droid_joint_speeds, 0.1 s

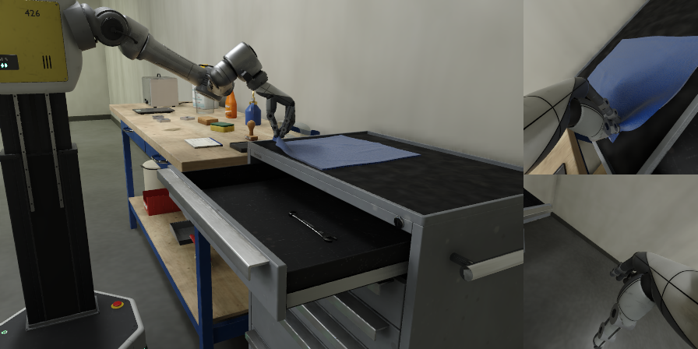R joints 91 80 -66 132 -103 81 -105, 479 -201 361, 0 0 -100, 100 0 0, 104, tips 9 -10 133, 25 112 135, 7 113 135, -11 113 131. L joints -11 61 8 120 26 -99 84, 427 645 151, 0 0 -100, -33 -95 0, 0, tips 17 -42 135, 26 -55 136, 9 -56 135, -11 -52 132. Torso joints 814. Camera 1473 69 361, -86 43 -27, 44 90 0

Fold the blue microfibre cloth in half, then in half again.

[0.00, -0.01, 0.00, 0.00, 0.00, 0.00, 0.00, 0.00, 0.000, 0.000, 0.000, 0.000, 0.000, 0.000, 0.000, 0.000, 0.000, 0.000, 0.000, 0.000, 0.14, 0.15, 0.28, -0.24, 0.22, -0.20, -0.05, 1.00, 0.000, 0.000, 0.000, 0.000, 0.000, 0.000, 0.000, 0.000, 0.000, 0.000, 0.000, 0.000, 0.000]
